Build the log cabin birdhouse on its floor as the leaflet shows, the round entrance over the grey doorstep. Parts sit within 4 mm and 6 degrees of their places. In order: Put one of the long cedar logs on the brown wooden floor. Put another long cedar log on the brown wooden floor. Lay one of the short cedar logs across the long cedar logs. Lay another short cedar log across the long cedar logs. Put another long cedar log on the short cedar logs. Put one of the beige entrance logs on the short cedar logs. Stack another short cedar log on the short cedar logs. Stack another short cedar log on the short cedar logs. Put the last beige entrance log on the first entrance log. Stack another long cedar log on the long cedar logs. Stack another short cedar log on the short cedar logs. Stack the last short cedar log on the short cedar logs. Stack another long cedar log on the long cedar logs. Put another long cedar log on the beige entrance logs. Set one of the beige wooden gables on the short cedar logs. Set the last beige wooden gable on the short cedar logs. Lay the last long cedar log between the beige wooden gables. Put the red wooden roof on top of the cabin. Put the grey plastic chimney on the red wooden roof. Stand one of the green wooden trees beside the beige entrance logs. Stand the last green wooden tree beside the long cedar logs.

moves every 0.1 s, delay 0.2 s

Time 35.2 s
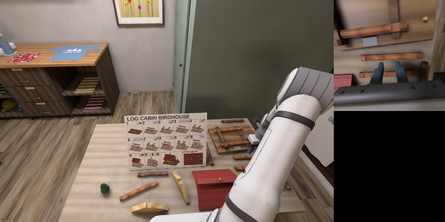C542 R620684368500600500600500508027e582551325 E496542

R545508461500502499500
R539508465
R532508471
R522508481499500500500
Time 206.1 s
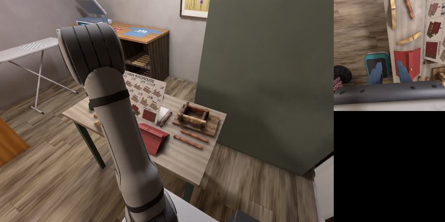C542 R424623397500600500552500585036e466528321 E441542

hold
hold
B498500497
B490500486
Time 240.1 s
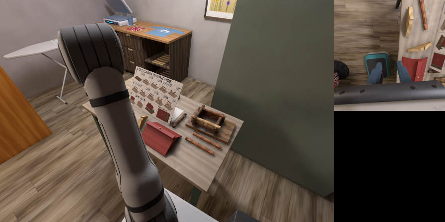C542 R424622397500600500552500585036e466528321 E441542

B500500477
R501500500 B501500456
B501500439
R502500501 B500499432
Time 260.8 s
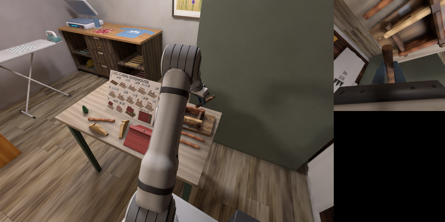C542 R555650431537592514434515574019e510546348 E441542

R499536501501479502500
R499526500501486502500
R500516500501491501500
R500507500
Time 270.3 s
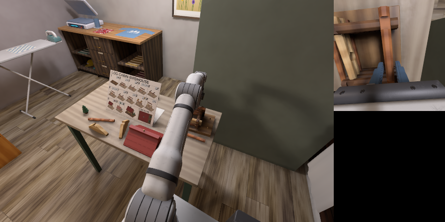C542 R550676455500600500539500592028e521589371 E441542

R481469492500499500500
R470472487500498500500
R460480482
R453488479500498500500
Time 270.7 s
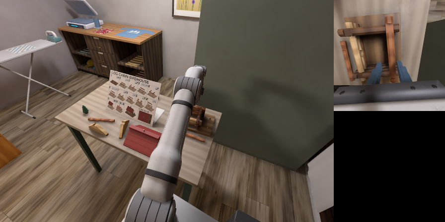C542 R546664453500600500538500593036e518579368 E441542

R447496478500497500500
R443500476499497500500
R442503476499497500500
R442504476500497501500
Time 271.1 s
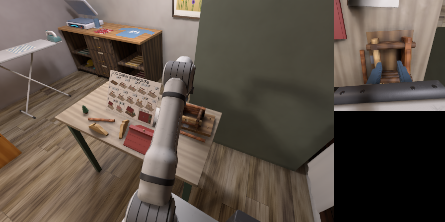C542 R527659445500600501534499594036e508562362 E441542

R442504476500497501500
R442503476500497500500
R442504476499497500500
R443505475499497501500
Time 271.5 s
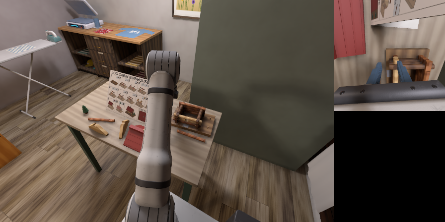C542 R503660435500600501530499595036e496552356 E441542

R443506475500496501500
R443506474500496500500
R443508476500497500500
R443508480500497501500
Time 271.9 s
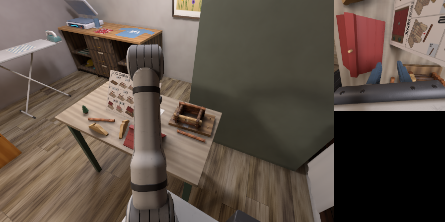C542 R479662425500600501526499597036e484547351 E441542

R443509486500497501500
R443510491499497500500
R445512499499497500500
R448513506500497501500
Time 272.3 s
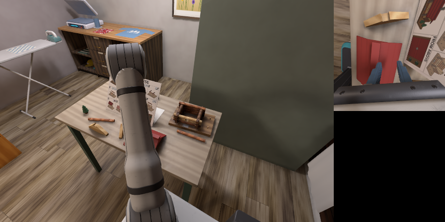C542 R455666417500600501521499598036e471546349 E441542

R450515514500497501500
R450518521500497500500
R450521527500497500500
R451522531500497501500
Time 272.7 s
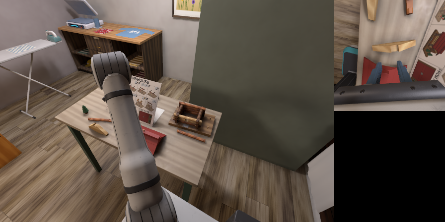C542 R432671419500600500517500599036e459554352 E441542

R453522533500497501500
R454523533
R457522529501498500500
R463519524
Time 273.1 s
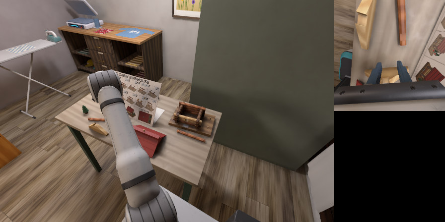C542 R412680431500600499512501599036e448574361 E441542

R473514518501499501500
R484510511
R492506505
R497502502
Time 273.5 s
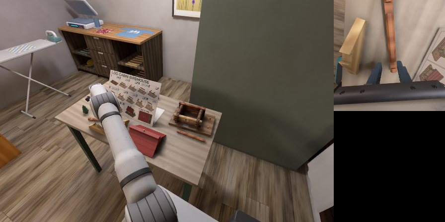C542 R396688442501600500510500599036e440599366 E441542

hold
hold
hold
hold
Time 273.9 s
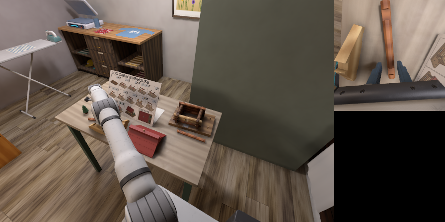C542 R394690443500600500510500599036e439604366 E441542

R501505501
R502510501
R502513501
R501513500
R500511500
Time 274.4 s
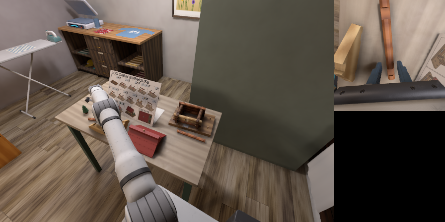C542 R395692443500600500510500599036e439606366 E441542

R500508500500500500474
hold
hold
hold
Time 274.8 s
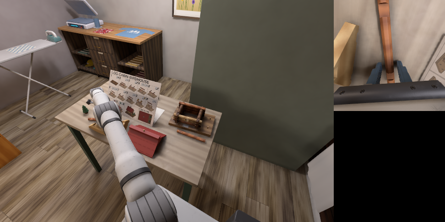C542 R395697444500600500510500599035e439609367 E441542

hold
hold
R500498500
R501492500
R503484500
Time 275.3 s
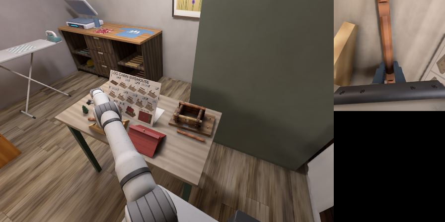C542 R395697443500600500510500599019e439609367 E441542

R515479499500501500500
R529478497
R546479495500502500500
R557479493500503500500
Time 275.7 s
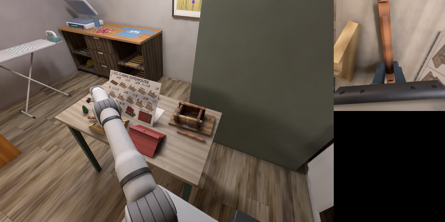C542 R397692443500600500511500599019e440603367 E441542

R561479492
R562479492499502500500
R561480493499503499500
R560480493500504499500
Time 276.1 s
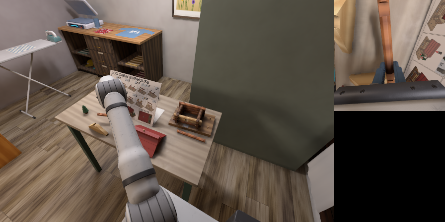C542 R419683441499600501514499599019e452580366 E441542

R560481494500504499500
R560482495499503500500
R560483495499503500500
R560482494500504500500
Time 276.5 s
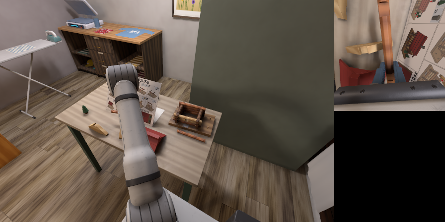C542 R444675438500600501519499598019e465565363 E441542

R560480494500504499500
R561480496500503499500
R561482496500503500500
R561482494500504500500
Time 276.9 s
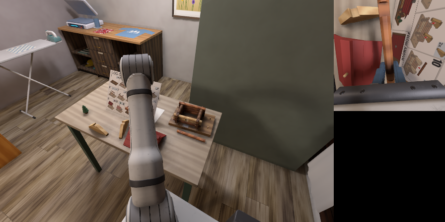C542 R469667435500600501524500597019e479556359 E441542

R561481493500504499500
R560481493499504499500
R561482494499503500500
R562483494500503500500
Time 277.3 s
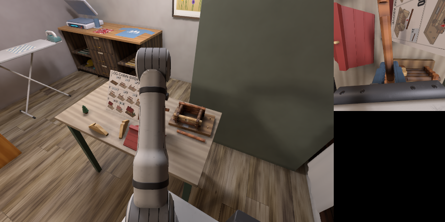C542 R495660433500600501529499596019e492550355 E441542

R561484494500503500500
R558487494500503499500
R551498496500503499500
R544509497
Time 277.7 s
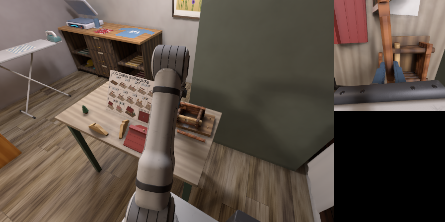C542 R520652430499600500533500594019e504547351 E441542

R535520497500502500500
R527526497
R518532498500501500500
R511533499500501499500
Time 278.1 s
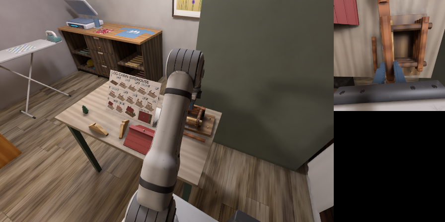C542 R539655428500600500536500593019e513551351 E441542

R504527500
R500516499500501500500
R499507499
hold
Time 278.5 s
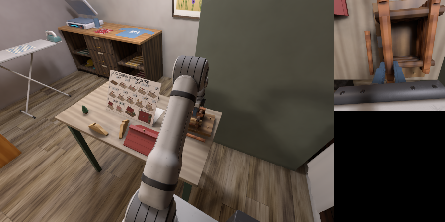C542 R545668427500600500537500593019e517557355 E441542

hold
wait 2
R500506500
R501512500
R501514500
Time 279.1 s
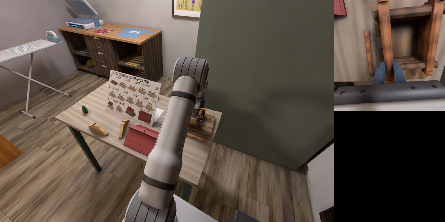C542 R545670427500600500538500592019e518558356 E441542

R500511500
R499507500
R499505500
hold
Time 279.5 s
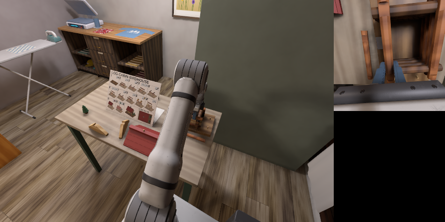C542 R545675427500600500538500592019e518560358 E441542

hold
hold
R500500500500500500515
R500500500500500500509
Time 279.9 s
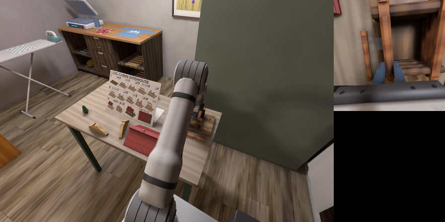C542 R545676427500600500538500592019e518561358 E441542

hold
hold
R500498500500500500508
R499491500
R497482500500501500500
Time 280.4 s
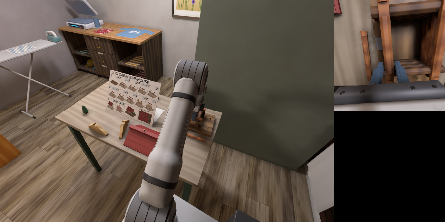C542 R545676427500600500538500592028e518561358 E441542

R486478500501504500500
R471481499500508500500
R453487498500513500500
R440494497500517500500
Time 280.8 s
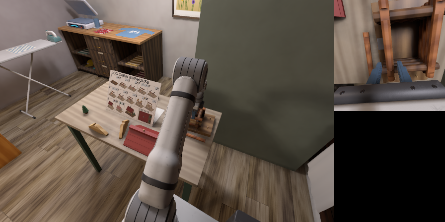C542 R542670427500600501540500592036e516557356 E441542

R434500496500520500500
R433505497500521500500
R434508498499522500500
R435507499500523501500
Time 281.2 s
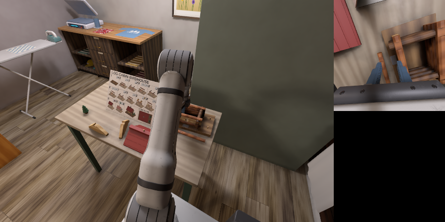C542 R520667426500600501560499580036e504551354 E441542

R435506498500524501500
R435505496500525501500
R435506496500525500500
R434505498500524500500
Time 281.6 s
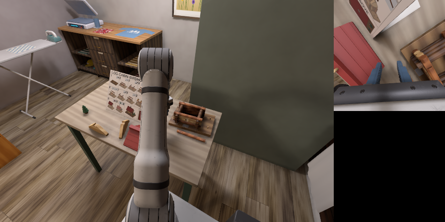C542 R492670426501600500583499556036e490550355 E441542

R434505499500524501500
R434506498500523501500
R434507497500521501500
R435507498500519501500
